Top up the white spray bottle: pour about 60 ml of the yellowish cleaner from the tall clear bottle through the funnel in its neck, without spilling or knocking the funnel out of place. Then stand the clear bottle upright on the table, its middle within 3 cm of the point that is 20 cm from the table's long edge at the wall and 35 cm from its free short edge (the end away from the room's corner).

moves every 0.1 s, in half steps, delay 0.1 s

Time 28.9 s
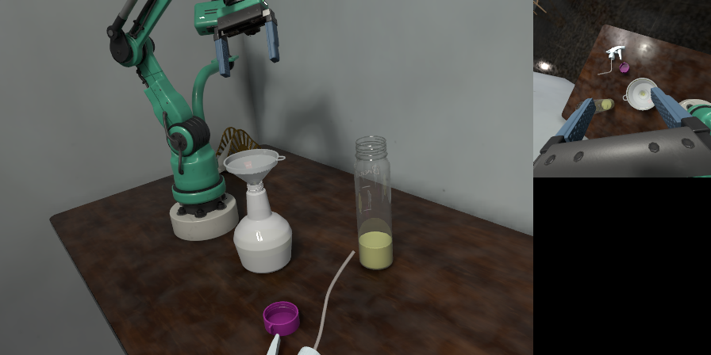C523 R488528432501584446407520531076

hold
R506504502499498502500
R516510502499496502500
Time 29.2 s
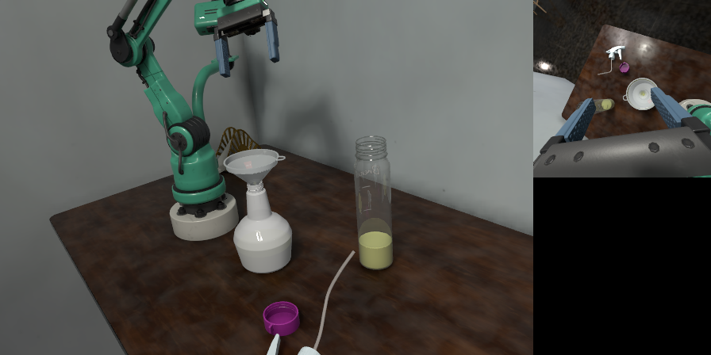C523 R489528432500584446407520531076

R534524505495494505500
R554542508490490508500
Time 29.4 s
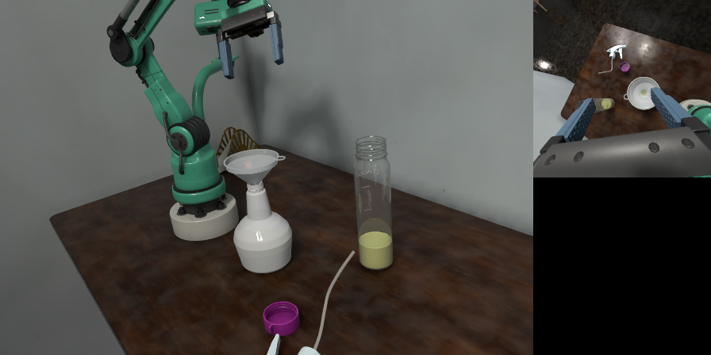C523 R492530432500584445406519529076

R571562513485486508500
R579576515481486509500
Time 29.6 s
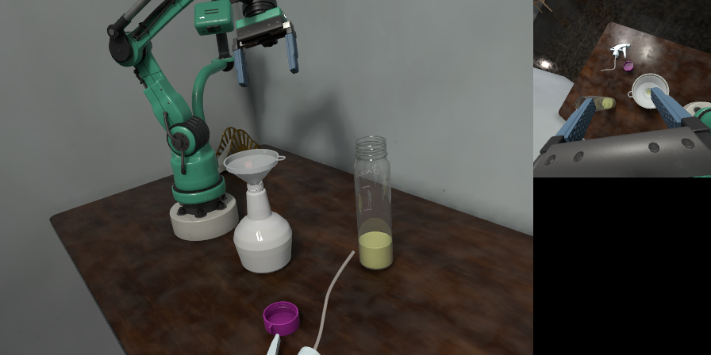C523 R499537433500581441404517523076

R579584515476488510500
R579590515474488512500
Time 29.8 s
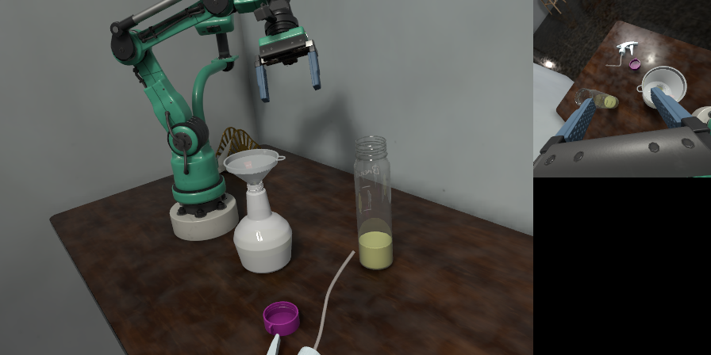C523 R508546435500575434403515517076

R575590514475488510500
R571592513472488511500
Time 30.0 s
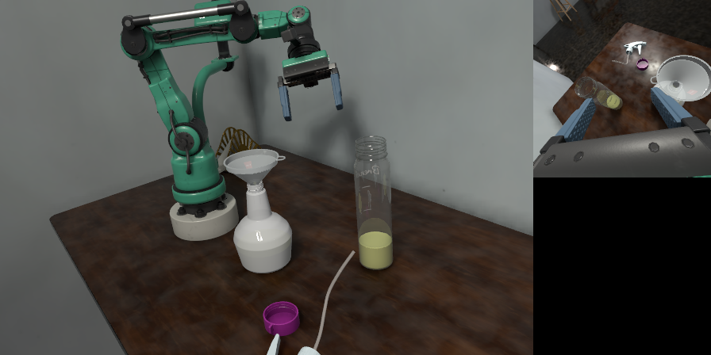C523 R516555436500568427401513512076

R566590510470490510500
R561588506468492512500
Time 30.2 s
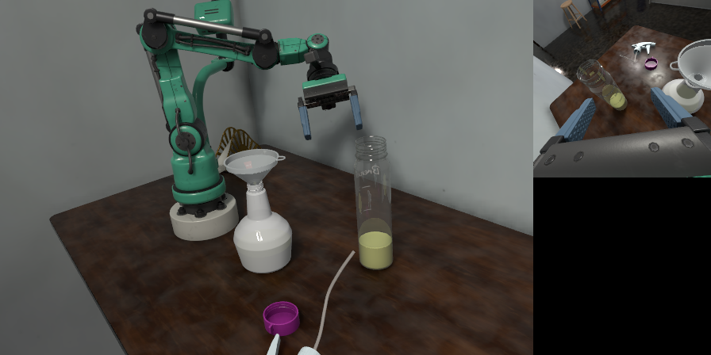C523 R523565437500560420401509507076

R551582504466492511500
R540572498468492512500
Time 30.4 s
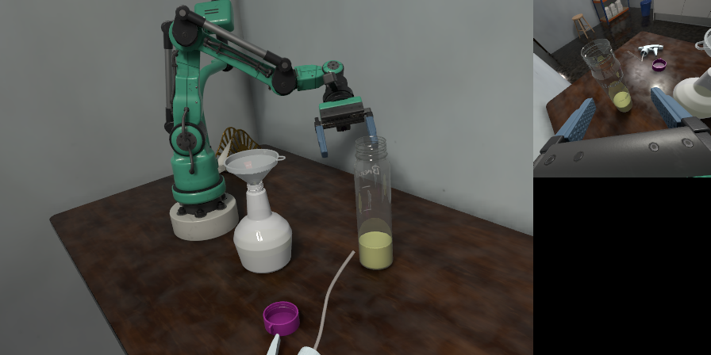C523 R528573438500549413400506503076

R528556495473494509500
R514538494479496507500
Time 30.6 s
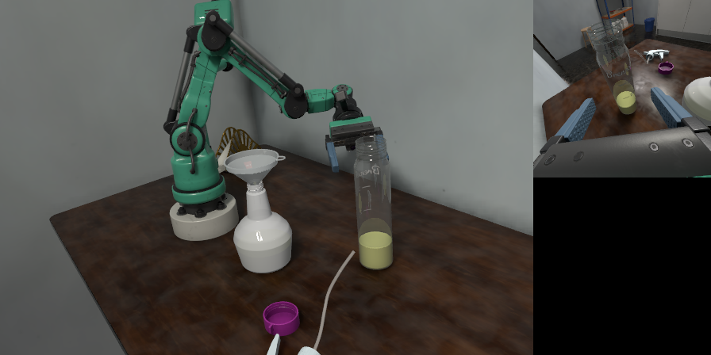C523 R532579437500539408400502500076

R505520495488498505500
hold
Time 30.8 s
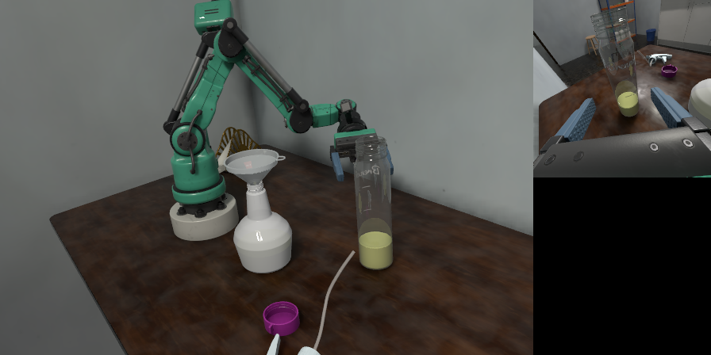C523 R532582437500535406400500500076

hold
R500500500
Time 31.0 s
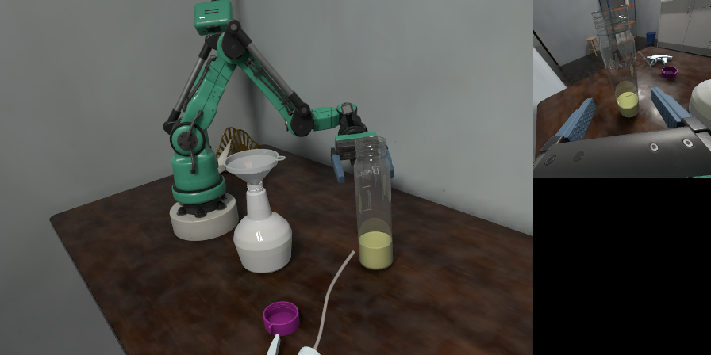C523 R532582436500534406400500500076

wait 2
R499504487
R497510472
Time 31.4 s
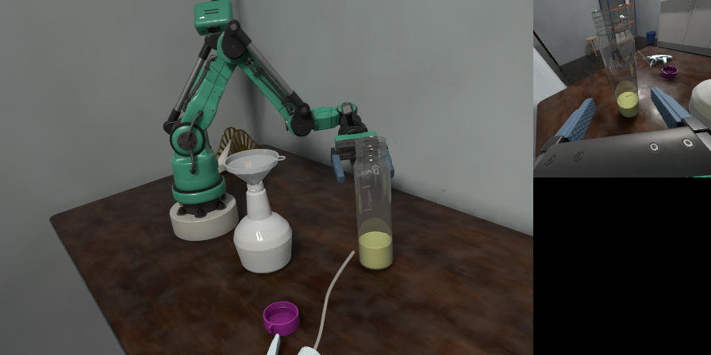C523 R532582436500535406400500500076

R498516456499500498500
R498520446
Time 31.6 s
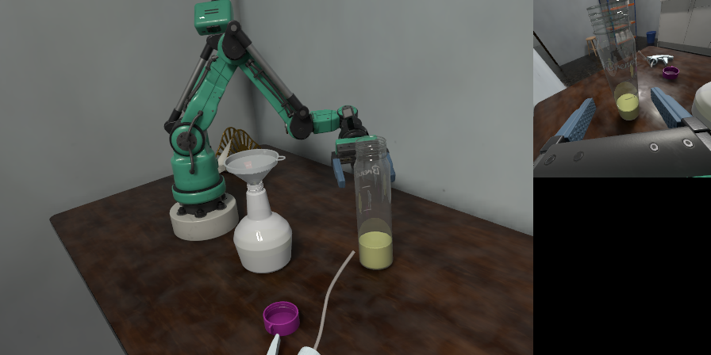C523 R532584431501534406400500500076

R498522439
R498522439
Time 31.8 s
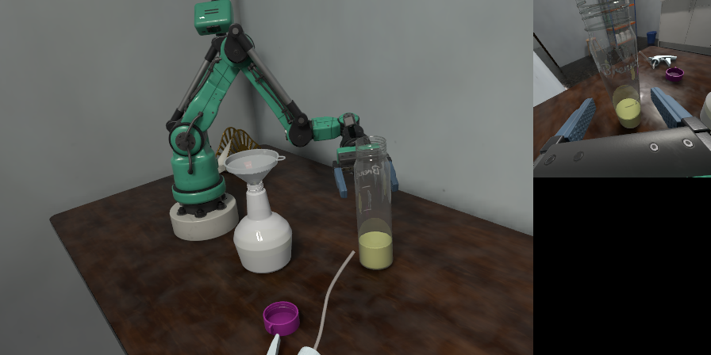C523 R532586425500534406400501500076

R498520446
R500516454
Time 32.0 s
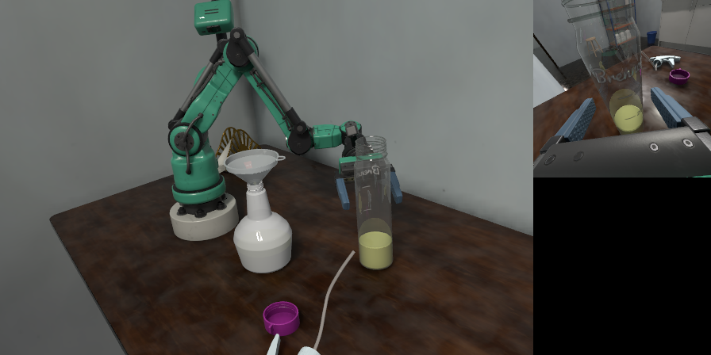C523 R531588419501534406400501500076

R501512467
R501508480
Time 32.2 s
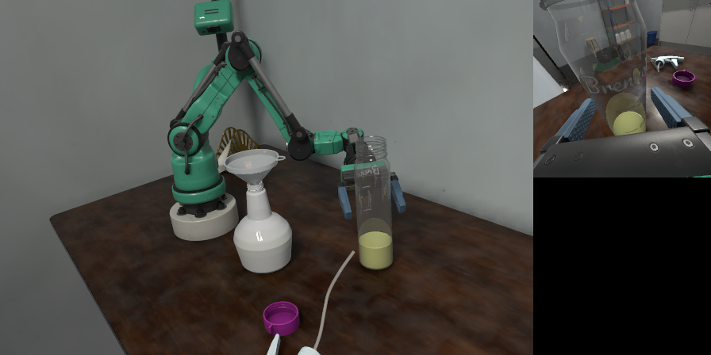C523 R531590415501534406400501500076

R500504492
hold
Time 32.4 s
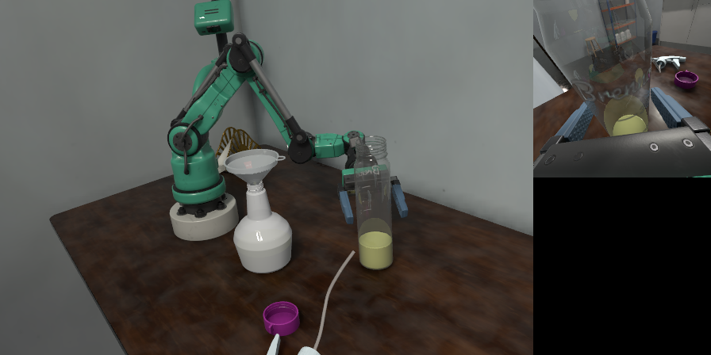C523 R532590414501534406400501500076

R500500500
R500500500500502500460
R500500500500502500460
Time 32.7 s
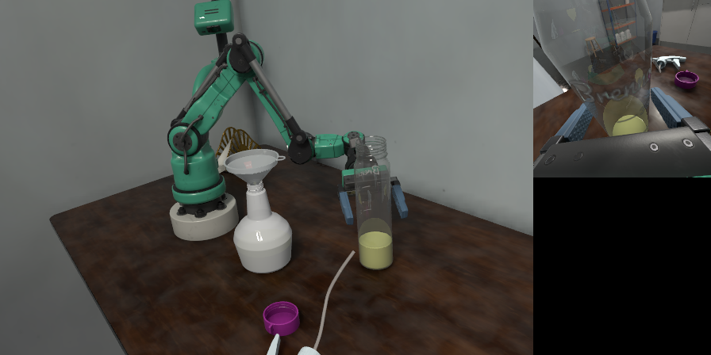C523 R531590414500534406400501500076

R500500500500500500460
R500500500500500500460
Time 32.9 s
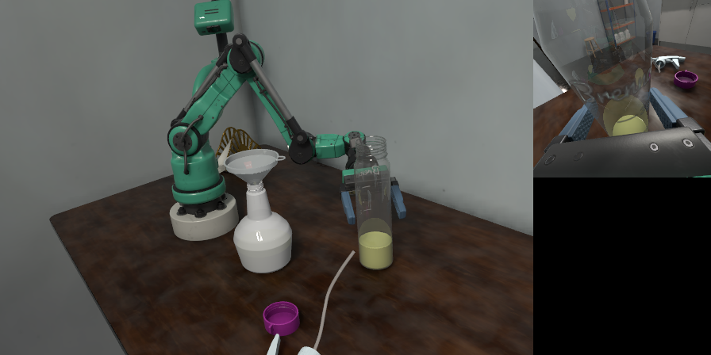C523 R531590414500534406400501500055

R500500500500500500490
R500500500500500500490
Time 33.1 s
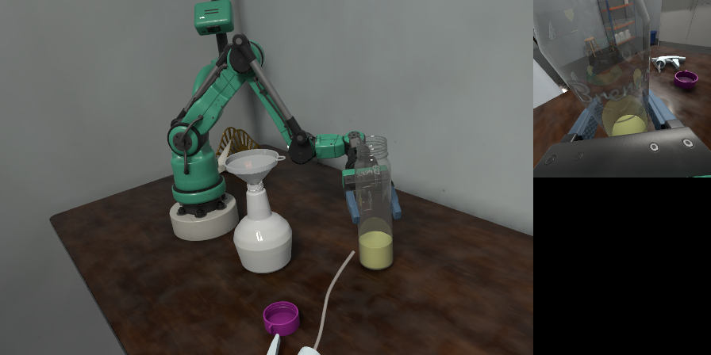C523 R531590414500534406400501500055

R500500500500500500490
hold
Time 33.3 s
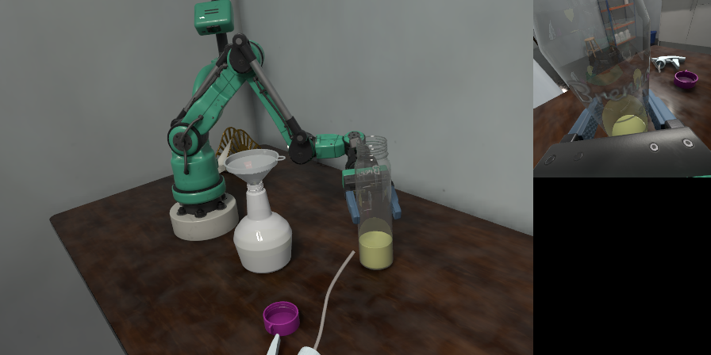C523 R531590414500534406400501500055

hold
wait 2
R500490500500498500500
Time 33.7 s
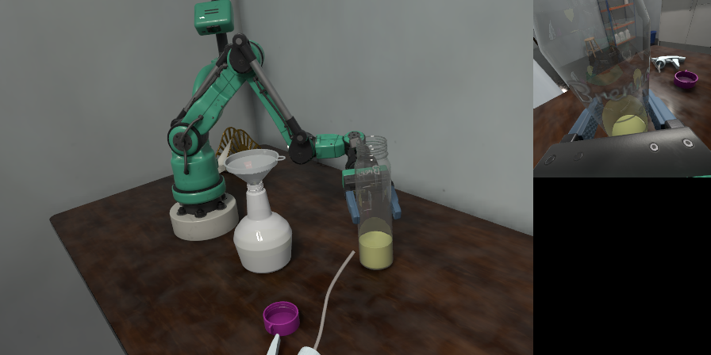C523 R531590414500534406400501500055

R500476500
R497452503502500494500
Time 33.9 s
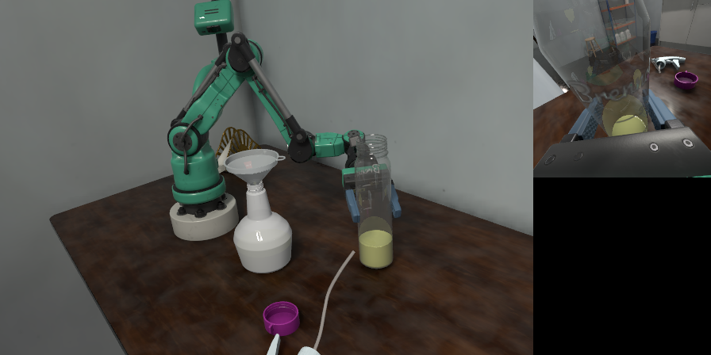C523 R531588414501534406400501500055

R494436507504502485500
R491432512507504473500
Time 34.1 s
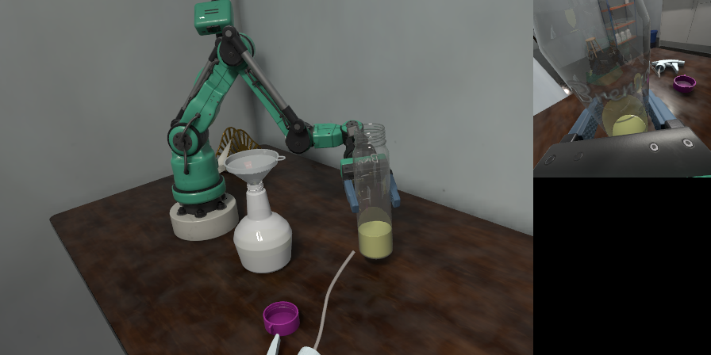C523 R531582414502536407400506500055

R488436515509506461500
R486444519510506455500
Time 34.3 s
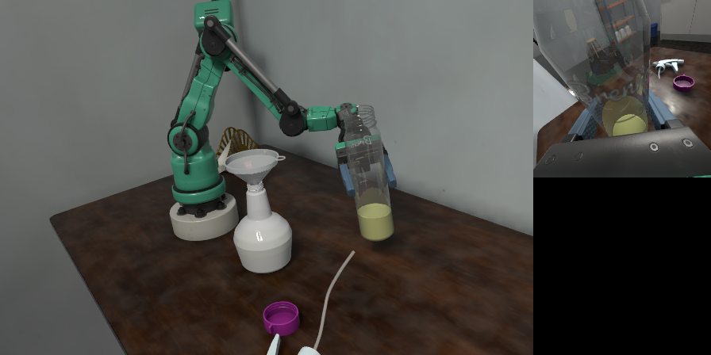C523 R530575416505538408402519503055

R482448522511506453500
R479450525508506455500
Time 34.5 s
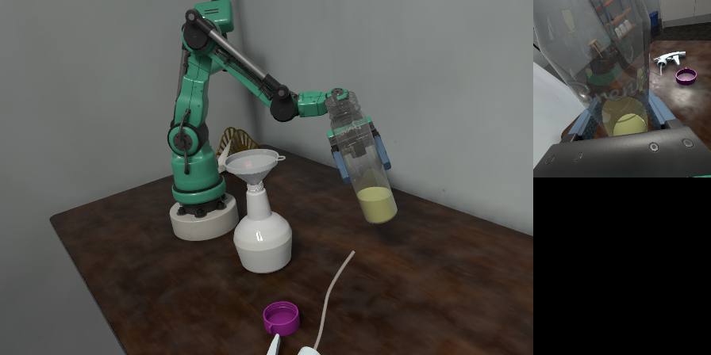C523 R528569418510541409407535506055

R476454529508506455500
R475460530508506455500
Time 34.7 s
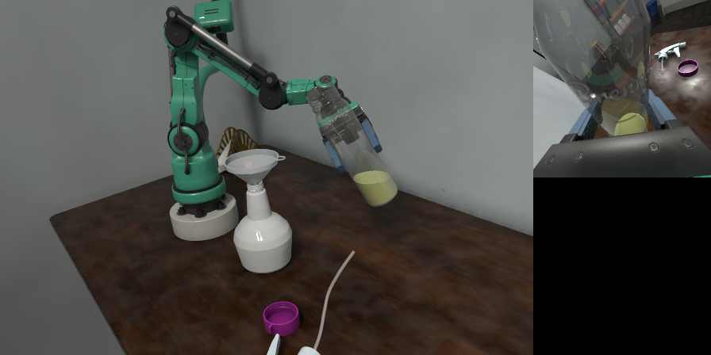C523 R525564421515542410414550509055

R473464530508506455500
R473470530508506457500
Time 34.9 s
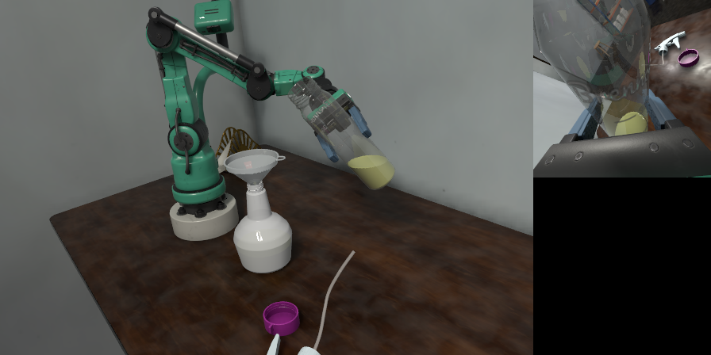C523 R523560425520541411424564513055

R476476529507504458500
R481484524506504462500
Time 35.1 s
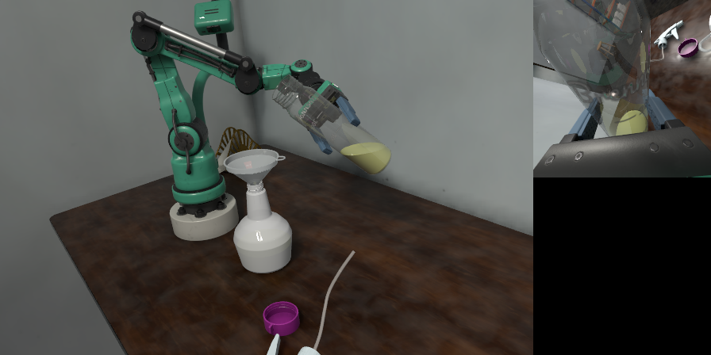C523 R520558428525540412434574515055

R485490519505502468500
R491496512504500478500
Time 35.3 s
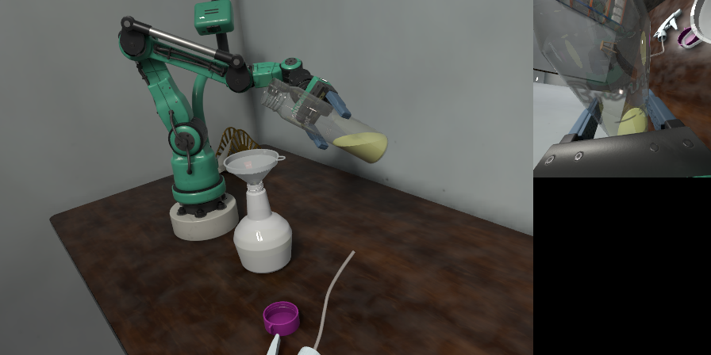C523 R518557430529539412444581518055

R494498507502500486500
hold
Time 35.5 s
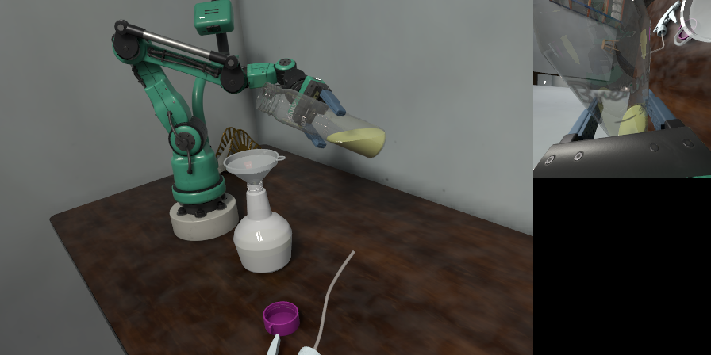C523 R518557431531538413448584518055

hold
hold
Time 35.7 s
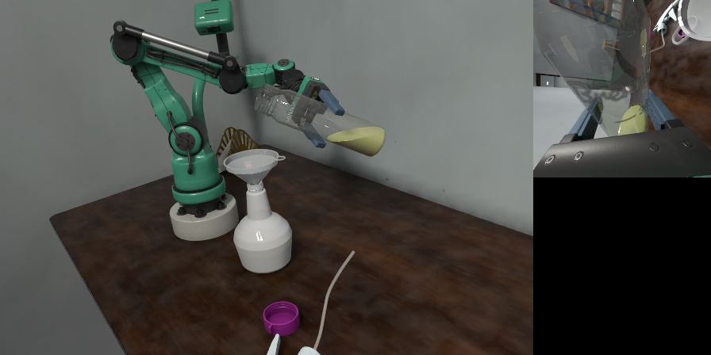C523 R518557431531538413449584518055

R500500500503500490500
R502498501504500478500
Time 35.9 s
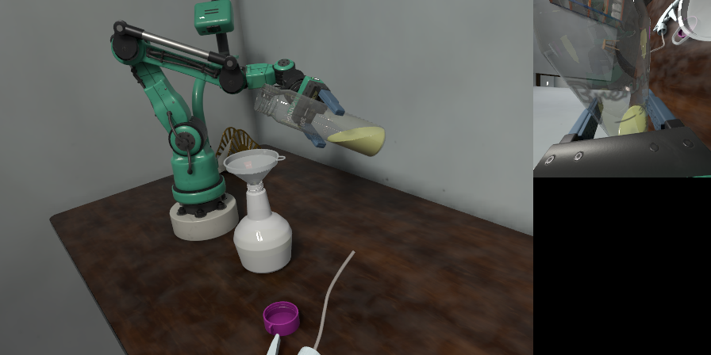C523 R518557431532537413451585519055

R502498501505500472500
R502498501506500471500
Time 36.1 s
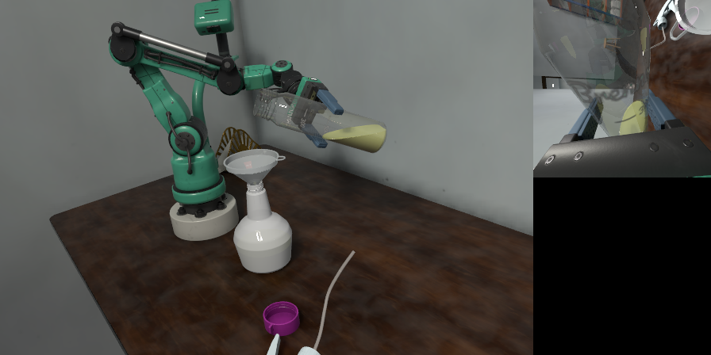C523 R518556431536536414460589520055

R502498501503500474500
R502498501502500476500
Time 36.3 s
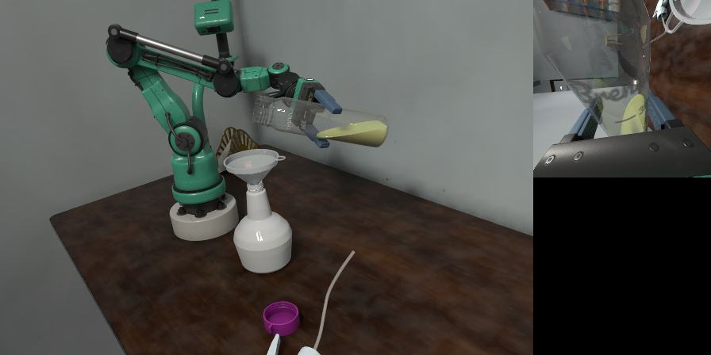C523 R518556431539533414469593522055

R502500501503500480500
R502500501503500482500
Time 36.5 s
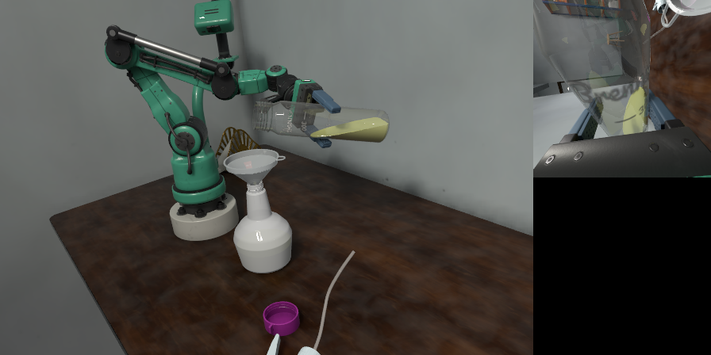C523 R518556431542531415476594523055

R500498500502502484500
R500498500504500486500
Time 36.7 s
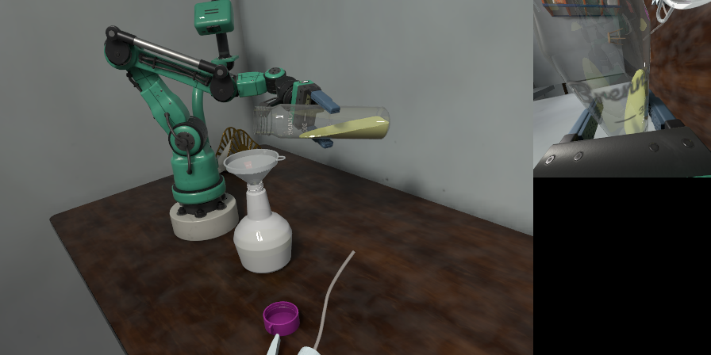C523 R518556431543529414482595524055

R502498501503500488500
R500500500501500490500
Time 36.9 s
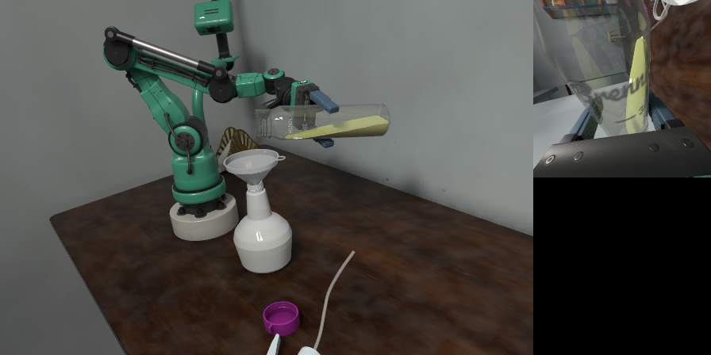C523 R518556431544528415486596525055

R500500500500500492500
R500500500502500492500
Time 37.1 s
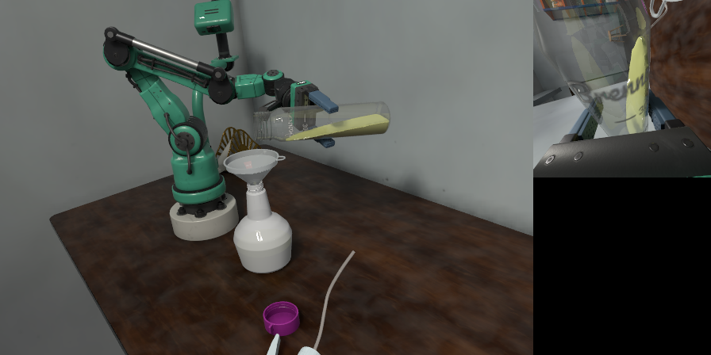C523 R518556431545527415489596525055

R500498500502500494500
R500498500501500496500
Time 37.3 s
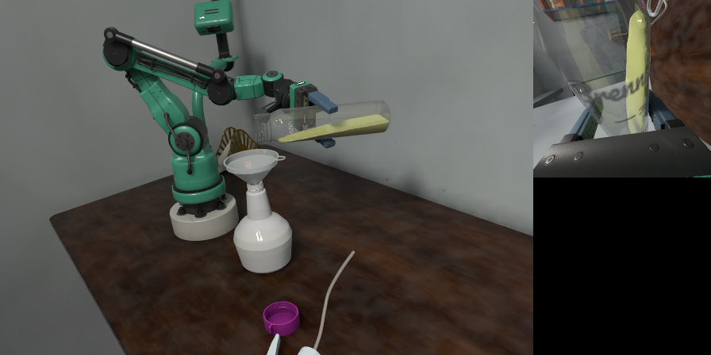C523 R518556431546527415491596525055

R500500500499500496500
R500500500
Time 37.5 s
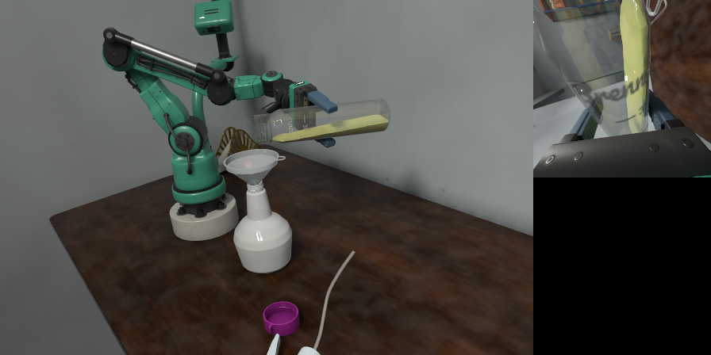C523 R518556431546526415493596525055

R502500501501500498500
R500498500501500496500
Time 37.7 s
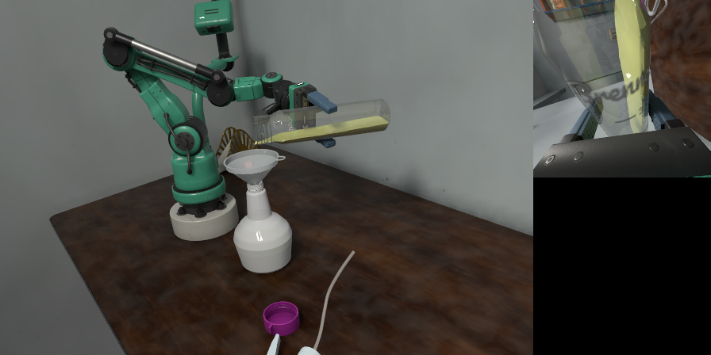C523 R519556431546526415493596525055

hold
R500500500501500498500
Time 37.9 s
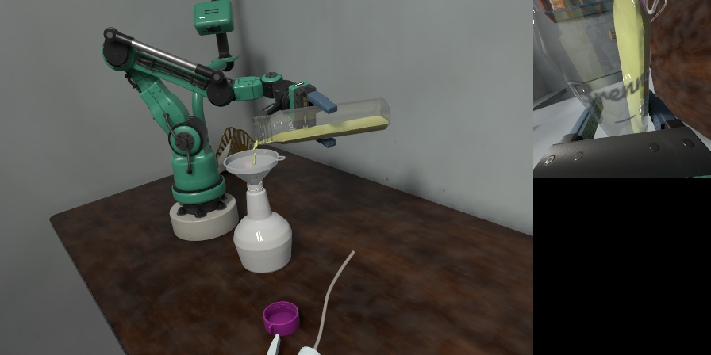C523 R518556431547525415495597526055

R502500501501500498500
hold
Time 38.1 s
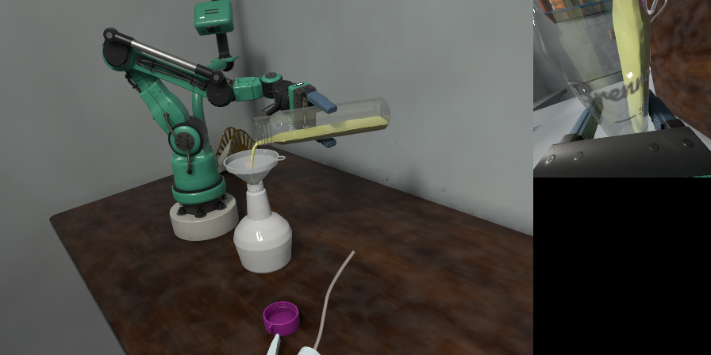C523 R519556431547525415495596526055

R500498500501500496500
hold
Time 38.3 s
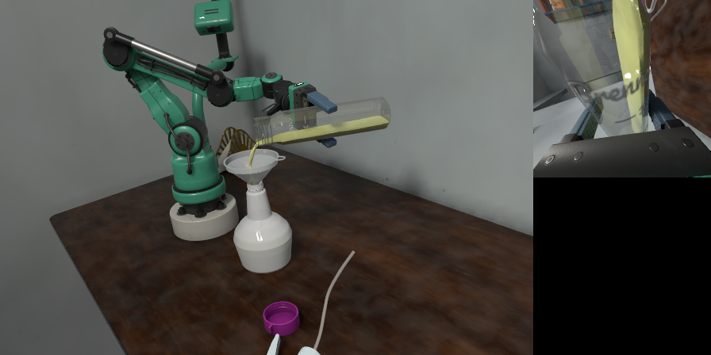C523 R519556431547525415496596526055

hold
R500500500501500498500
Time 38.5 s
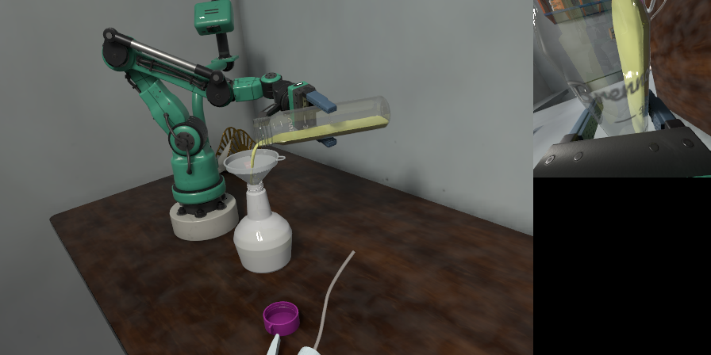C523 R519556431547525415497596526055

hold
R500500500499500498500
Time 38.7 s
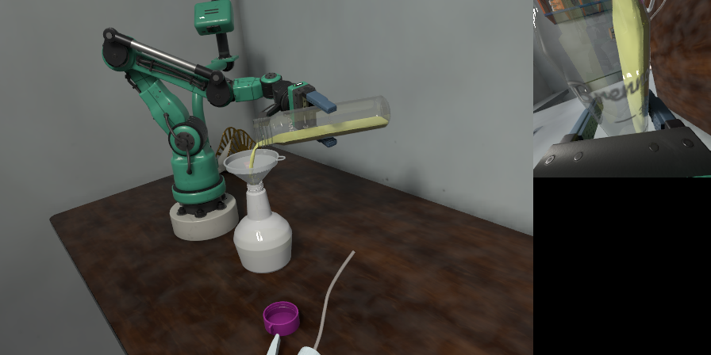C523 R519556431547524415498596527055

hold
R500500500501500498500
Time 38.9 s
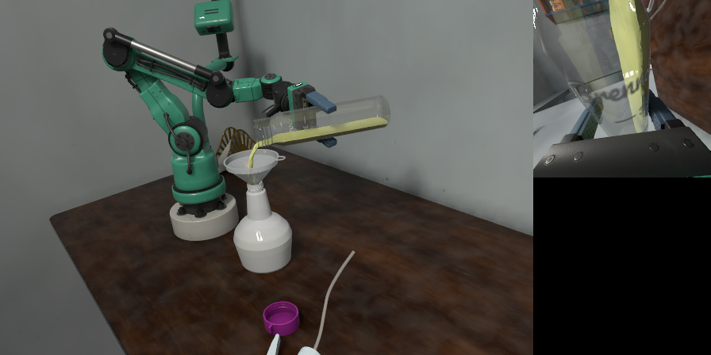C523 R519556431548523415498597526055

hold
R500500500501500498500
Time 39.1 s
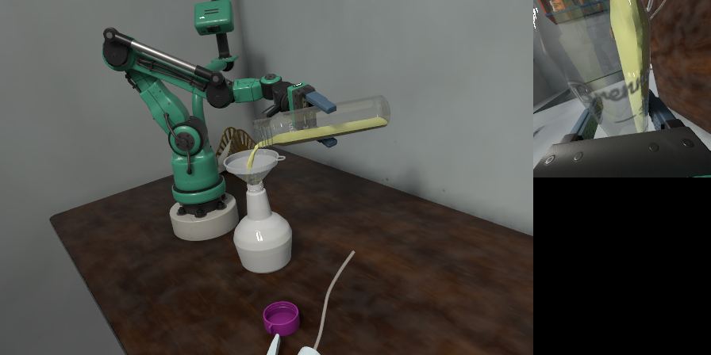C523 R519556431548524415499596526055

hold
hold
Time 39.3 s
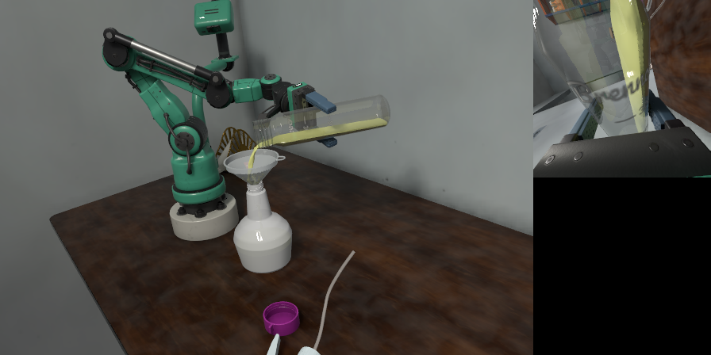C523 R519556431548523415500596526055

R500498500501500498500
hold
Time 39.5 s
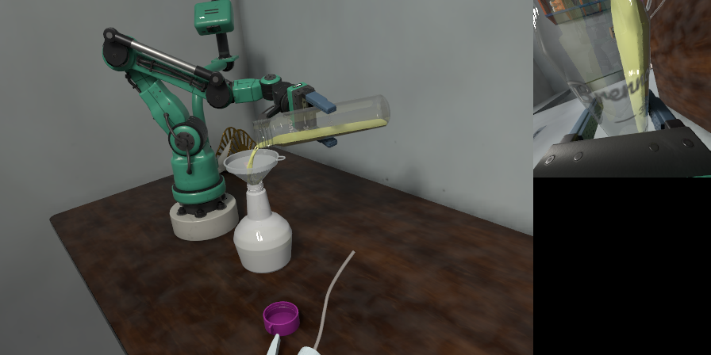C523 R519556431548523415500596526055

R500500500
hold
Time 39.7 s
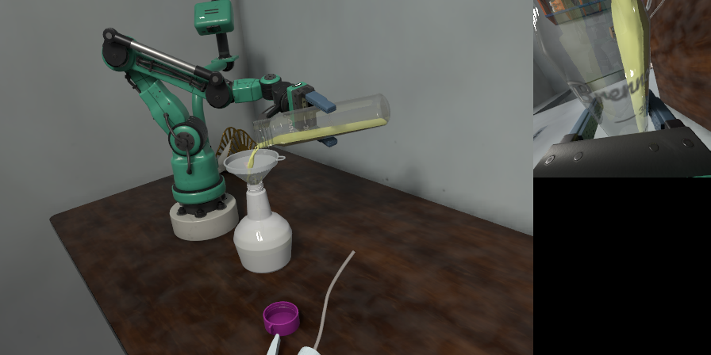C523 R519556431548523415500596527055

hold
hold
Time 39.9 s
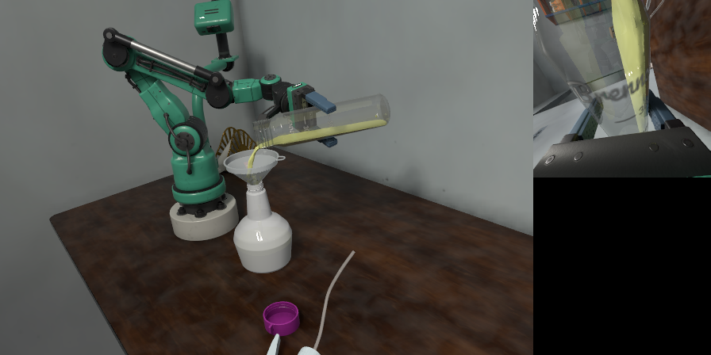C523 R519556431548523415500596527055

R500500500498500506500
R500500500498500514500
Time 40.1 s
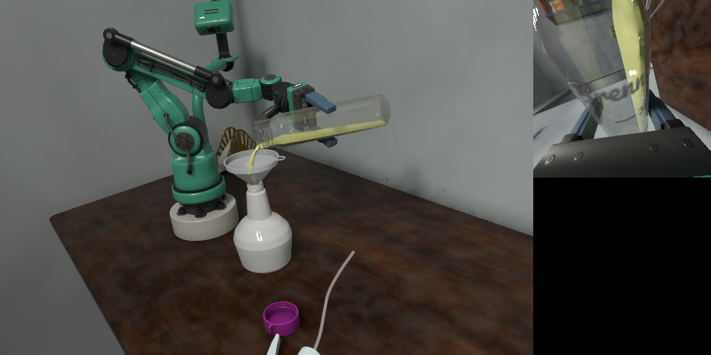C523 R519556431548523415499597526055

R500502500497500526500
R498502499494500538500
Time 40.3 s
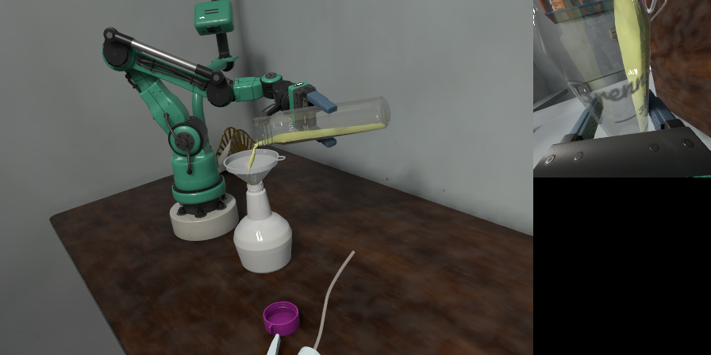C523 R519556431546527415491596525055

R496502499492500543500
R496502499494500546500
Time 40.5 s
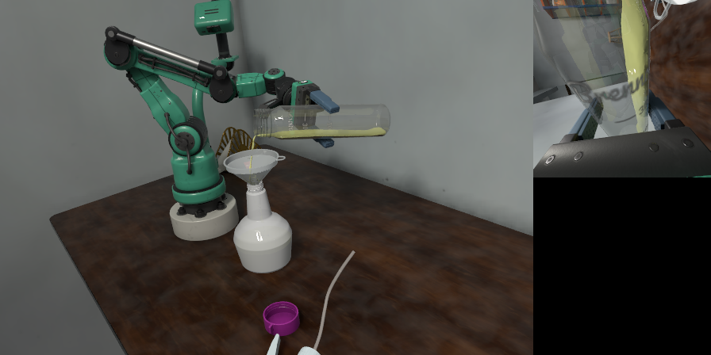C523 R518556431541531414475594523055

R498502501495500542500
R498502501494500536500
